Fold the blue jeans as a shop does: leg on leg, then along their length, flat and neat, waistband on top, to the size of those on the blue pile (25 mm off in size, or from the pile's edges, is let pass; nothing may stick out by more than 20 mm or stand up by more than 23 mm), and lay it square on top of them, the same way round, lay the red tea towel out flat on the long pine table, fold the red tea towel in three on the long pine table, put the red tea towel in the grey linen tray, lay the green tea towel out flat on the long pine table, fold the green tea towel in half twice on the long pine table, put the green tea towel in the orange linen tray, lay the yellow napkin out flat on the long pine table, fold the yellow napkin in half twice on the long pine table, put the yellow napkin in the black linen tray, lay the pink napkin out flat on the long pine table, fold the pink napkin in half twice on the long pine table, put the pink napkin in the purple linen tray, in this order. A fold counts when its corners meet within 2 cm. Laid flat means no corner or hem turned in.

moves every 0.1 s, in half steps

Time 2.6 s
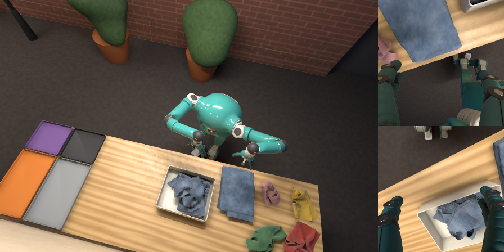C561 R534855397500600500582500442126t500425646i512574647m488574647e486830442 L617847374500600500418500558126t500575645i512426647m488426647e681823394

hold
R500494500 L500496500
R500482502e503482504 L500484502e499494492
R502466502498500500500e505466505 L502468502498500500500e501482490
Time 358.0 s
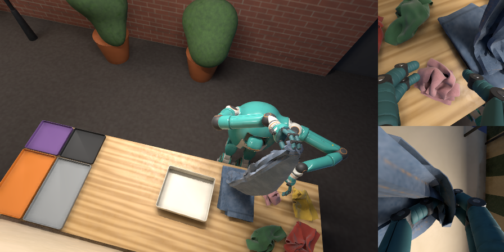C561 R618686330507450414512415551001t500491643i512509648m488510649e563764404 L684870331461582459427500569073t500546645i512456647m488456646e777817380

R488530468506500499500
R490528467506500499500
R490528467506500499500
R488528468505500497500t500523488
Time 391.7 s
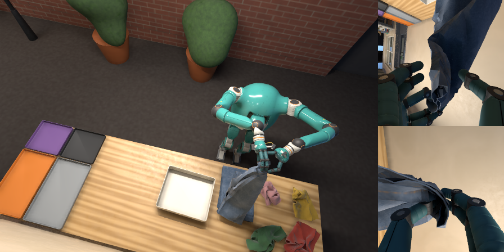C561 R614758333504517402496402483001t500489644i512507647m488509648e568785437 L630785346416523451552511415059t500539645i512462647m488463647e747783405

L498500499
hold
hold
hold
hold
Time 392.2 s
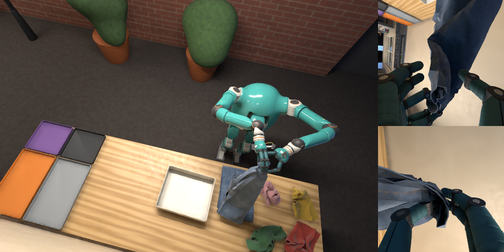C561 R614758333504517402496402483001t500489644i512507647m488509648e568785437 L630784346416522451552511415059t500539645i512462647m488463647e747783405

hold
hold
hold
hold
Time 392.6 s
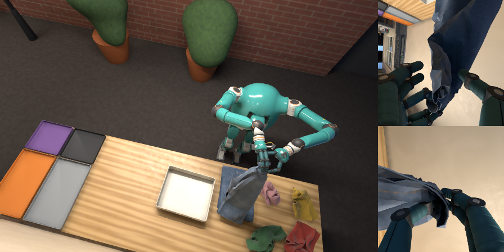C561 R614758333504517402496402483001t500489644i512507647m488509648e568785437 L630784346416522451552511415059t500539645i512462647m488463647e747783405

hold
hold
Lt500495500i500505500m500505500
hold
Lt500495500i500505500m500505500
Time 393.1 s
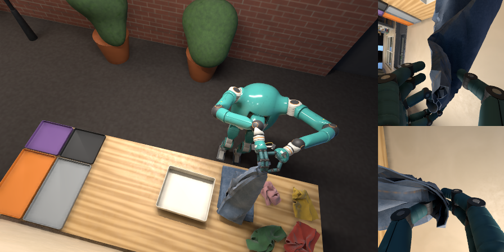C561 R614758333504517402496402483001t500489644i512507647m488509648e568785437 L630784346416522451552511415052t500535646i512466647m488467647e747783405

Lt500495500i500505500m500506500
Lt500495500i500505500m500506500
Lt500495500i500506500m500506500
Lt500495500i500506500m500506500
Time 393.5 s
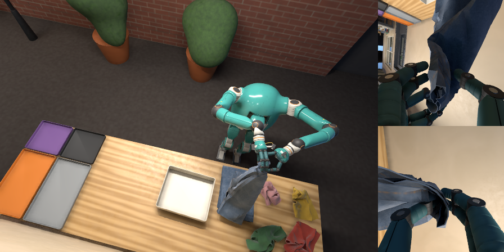C561 R614758333504517402496402483001t500489644i512507647m488509648e568785437 L630784346416522451552511415040t500529646i512472647m488473647e747783405

Lt500495500i500506500m500506500
Lt500495500i500506500m500506500
Lt500495500i500506500m500506500
Lt500495500i500506500m500506500
